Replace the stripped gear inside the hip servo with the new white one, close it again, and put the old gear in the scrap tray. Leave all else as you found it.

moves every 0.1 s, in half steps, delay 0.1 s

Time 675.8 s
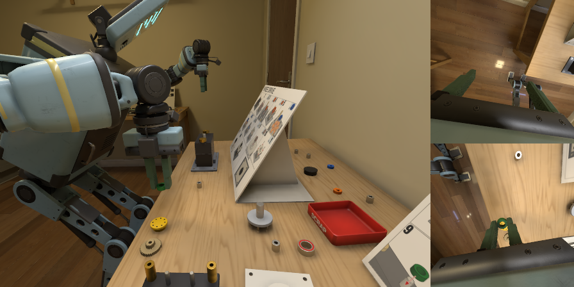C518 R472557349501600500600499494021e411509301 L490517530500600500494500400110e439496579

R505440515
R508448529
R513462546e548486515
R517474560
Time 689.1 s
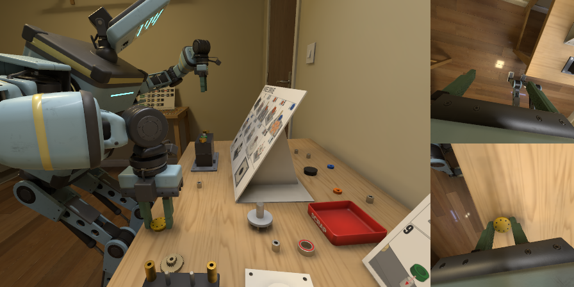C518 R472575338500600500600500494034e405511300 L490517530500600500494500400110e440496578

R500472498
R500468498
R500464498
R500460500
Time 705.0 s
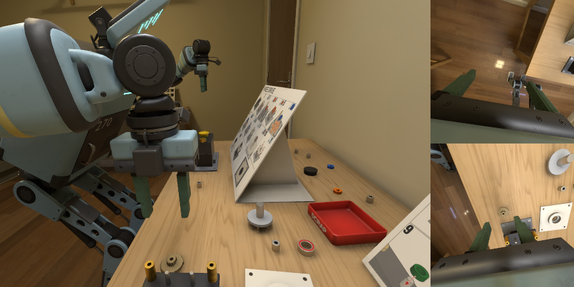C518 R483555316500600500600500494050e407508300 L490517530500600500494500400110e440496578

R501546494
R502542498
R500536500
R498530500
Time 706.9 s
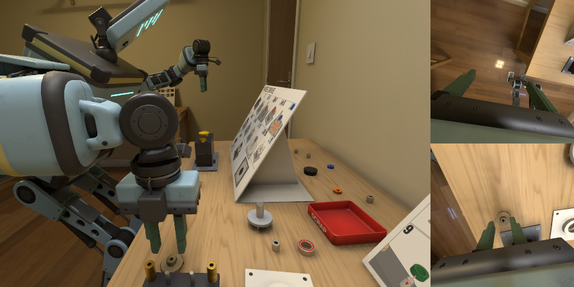C518 R483568315500600500600500494032e407510300 L490517530500600500494500400110e440496578

R500510500
R502512500
R502512500
R502512500
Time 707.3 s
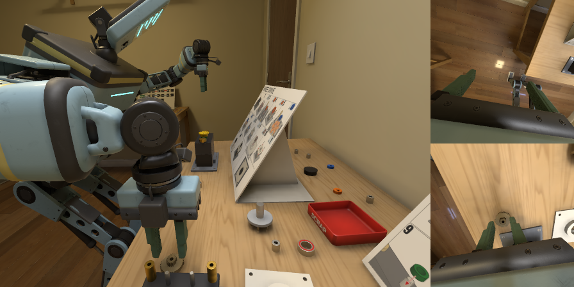C518 R483571315500600500600500494032e407511300 L490517530500600500494500400110e440496578

R502510500e504494499
R502510500
R502508500
R500508500
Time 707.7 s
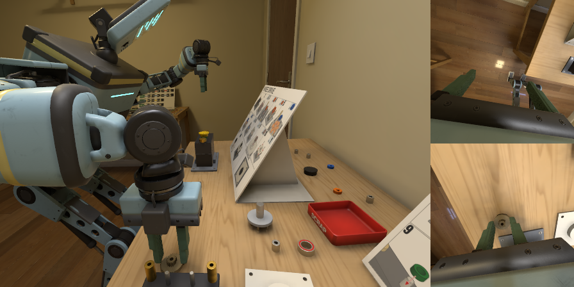C518 R483573315500600500600500494032e408511300 L489517530500600500494500400110e440497578

R502504500
R502502500
hold
hold
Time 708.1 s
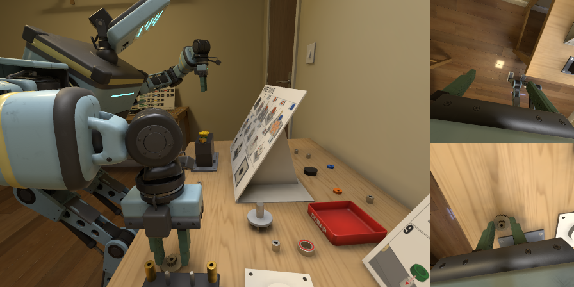C518 R484574315500600500600500494032e408511301 L490517530500600500494500400110e440497578

R500500500500500500494
hold
R500500500500500500494
hold
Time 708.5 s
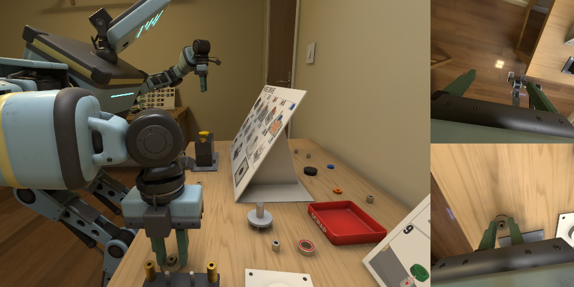C518 R484574315500600500600500494021e408511301 L490517530500600500494500400110e440497578

R500500500500500500494
hold
R500500500500500500495
hold
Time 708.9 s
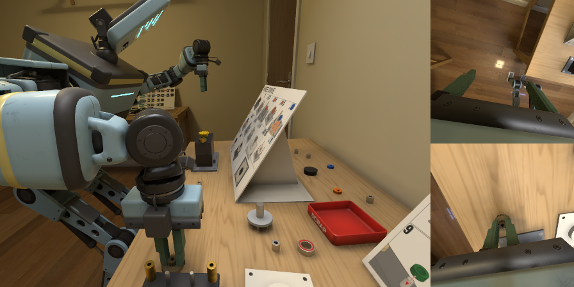C518 R484574315500600500600500494014e408511301 L490517530500600500494500400110e440497578

R500500500500500500495
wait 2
R500490500
R500480500
R500468500
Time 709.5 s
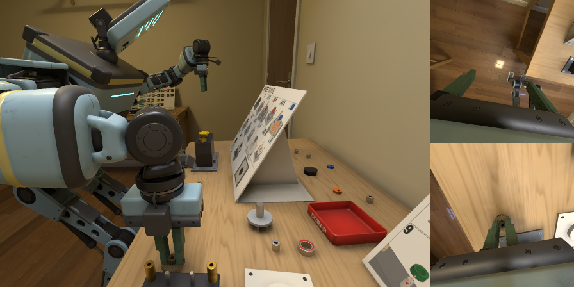C518 R484573315500600500600500494014e408511301 L490517530500600500494500400110e440497578

R500460500
R498454500
R498450500
R500446500
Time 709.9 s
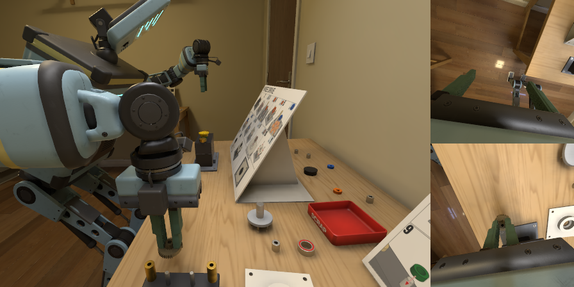C518 R483562315501600500600499494014e407509300 L490517530500600500494500400110e440497578

R500446502
R504448509
R510452519
R513460524
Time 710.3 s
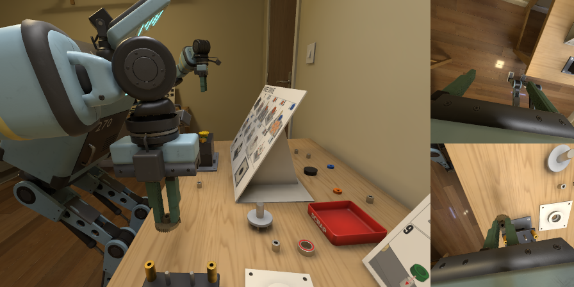C518 R484552316501600500600499494014e408507301 L489517530500600500494500400110e440497578

R513466526
R510474522
R507482517
R504490509
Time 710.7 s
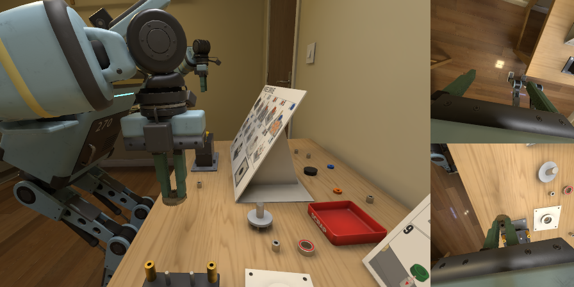C518 R486546321500600500600500494014e413506302 L490517530500600500494500400110e440497578

hold
hold
hold
B503498500
B513493500
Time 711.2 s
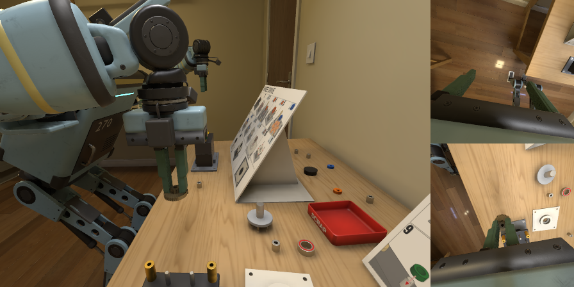C518 R487545322500600500600500494014e414506302 L490517530500600500494500400110e440497578

B526486500
B539479501
B547474501
R504504497 B550472500
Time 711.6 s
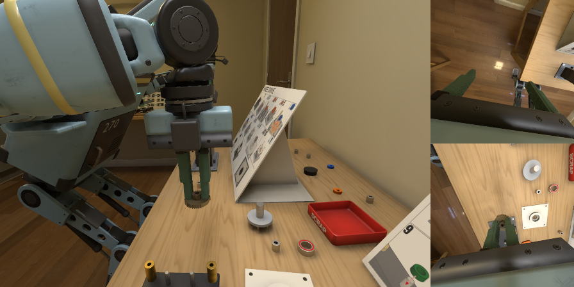C518 R499545315501600500600499494014e423506296 L501517523500600500495500400110e449497572

B548473500
B542477501
B532482501
B520489500
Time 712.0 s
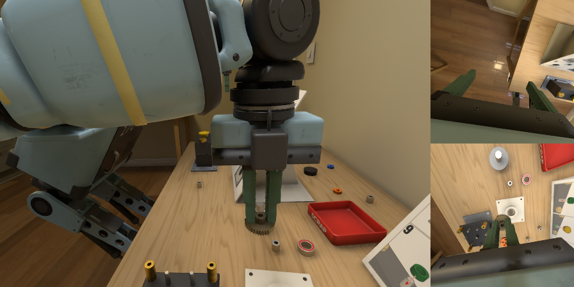C518 R519545302500600500600500494014e444506283 L521517511500600500495500400110e469497560

hold
hold
hold
hold
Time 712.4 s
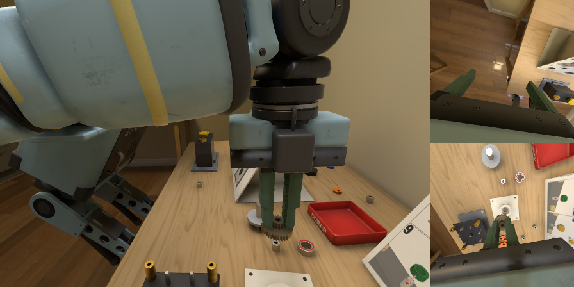C518 R521544301501600500600499494014e449506281 L523517509500600500495500400110e474497557

hold
hold
hold
hold
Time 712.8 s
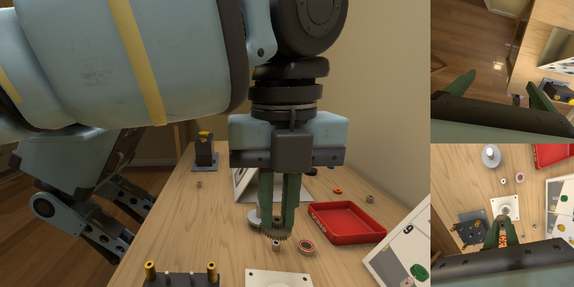C518 R521545301500600500600500494014e449506281 L524517509500600500495500400110e474497557

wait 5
R507500505
R514500510
R519500515
R524500518
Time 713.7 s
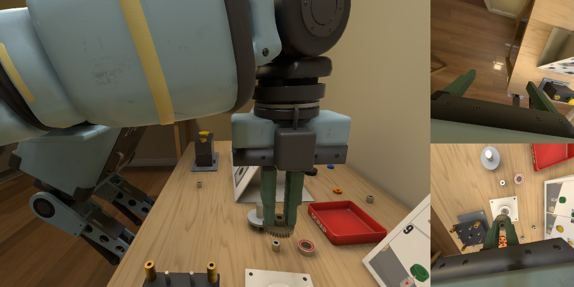C518 R523545302500600500600500494014e450506281 L524517509500600500495500400110e474497557

R529502523
R533502526
R536502528
R539502531
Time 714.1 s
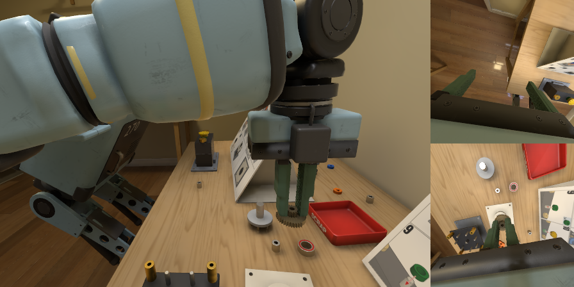C518 R529545306500600500600500494014e457506284 L524517509500600500495500400110e474497557

R543502535
R546502536
R546502536
R548504536
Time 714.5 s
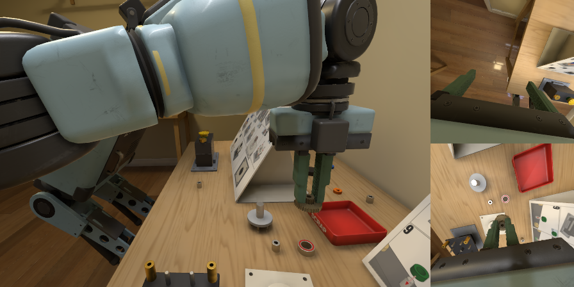C518 R538546314500600500600500494014e467506288 L524517509500600500495500400110e474497557

R548506536
R548510536
R549510535
R551512535
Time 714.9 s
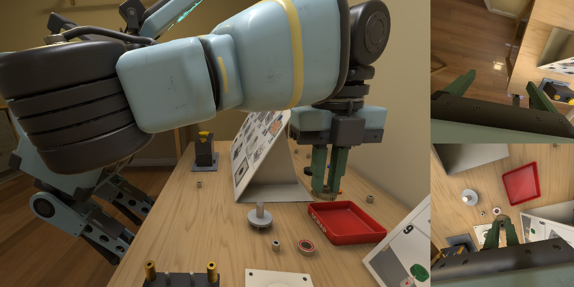C518 R548547322500600500600500494014e477506296 L524517509500600500495500400110e474497557

R549514531
R544516530
R542520529
R537524525
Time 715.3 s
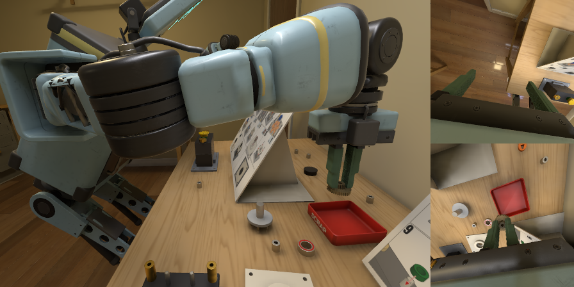C518 R559550329500600500600500494014e487507305 L524517509500600500495500400110e474497557

R525530516
R514536510
R507534505e503508506
R502530502e500506500
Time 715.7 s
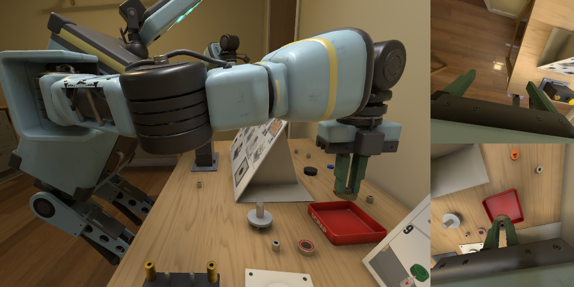C518 R565556333500600500600500494014e491509310 L524517509500600500495500400110e474497557

R502526500
R500522498
R500508498
hold
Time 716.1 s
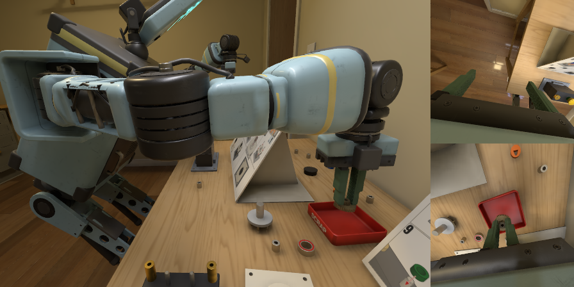C518 R565562333500600500600500494014e491511311 L524517509500600500495500400110e474497557

hold
hold
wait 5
R502508500
R502514500
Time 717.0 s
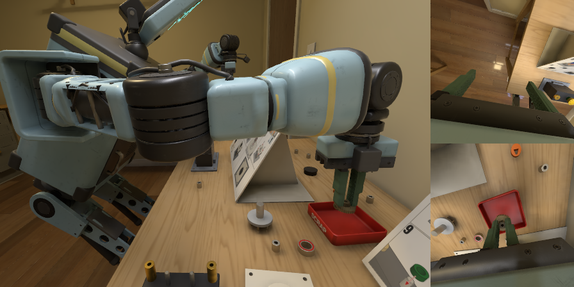C518 R565562333500600500600500494014e491511310 L524517509500600500495500400110e474497557

R502520500
R502524500
R500526500
R500526500
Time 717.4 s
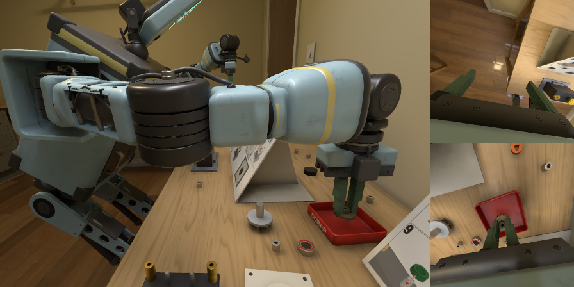C518 R565567333500600500600500494014e491513311 L524517509500600500495500400110e474497557

R502522500
R504516499
R502508500
hold
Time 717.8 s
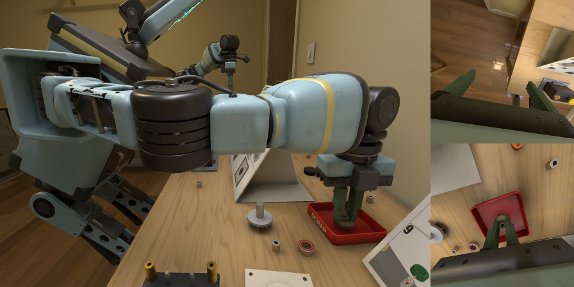C518 R566571333500600500600500494014e492515311 L524517509500600500495500400110e474497557

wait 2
R500502500
R500504502
R500504502
R500506500
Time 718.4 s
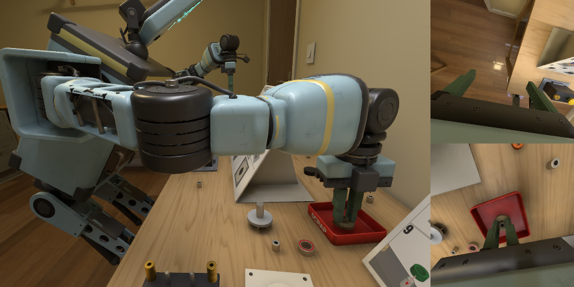C518 R566572333500600500600500494014e492515311 L524517509500600500495500400110e474497557

R500508498
R500508500
R500508500
R500510500
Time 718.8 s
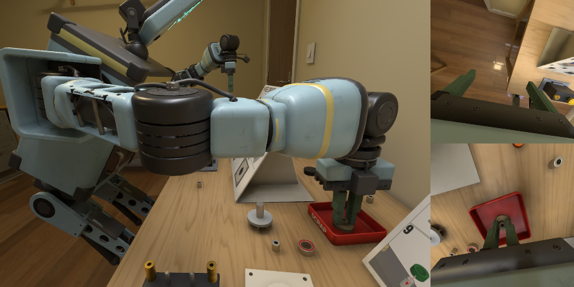C518 R566573333500600500600500494014e492516311 L524517509500600500495500400110e474497557

R500500500
hold
hold
hold
